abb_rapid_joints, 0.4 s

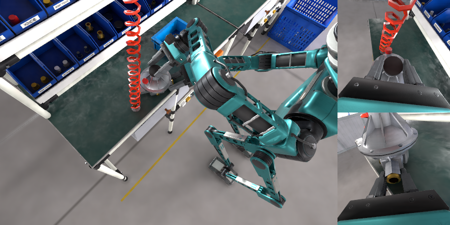R joints 46 -3 -56 78 -143 39 0, 536 211 202, 48 78 -39, 85 -52 0, 39. L joints 118 21 -125 82 -104 99 121, 571 269 337, 29 73 -62, 93 -37 0, 49. Torso joints 7. Camera 244 586 944, 24 -32 -91, -74 -67 4
T_ROB_R: MoveAbsJ [46.4,-3.5,-55.8,77.5,-143.3,39.5,0.4], vmax, fine, tool0;
T_ROB_R: g_MoveTo 38.7;
T_ROB_L: MoveAbsJ [118.5,20.6,-124.8,82.1,-104.2,99.0,120.5], vmax, fine, tool0;
T_ROB_L: g_MoveTo 48.7;
Set_torso [7.0];

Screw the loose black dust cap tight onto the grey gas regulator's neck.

T_ROB_R: MoveAbsJ [46.5,-3.5,-55.8,77.5,-143.0,39.6,0.2], vmax, fine, tool0;
T_ROB_R: g_MoveTo 0.1;
T_ROB_L: MoveAbsJ [123.9,33.7,-125.7,101.8,-116.1,83.4,109.2], vmax, fine, tool0;
T_ROB_L: g_MoveTo 38.7;
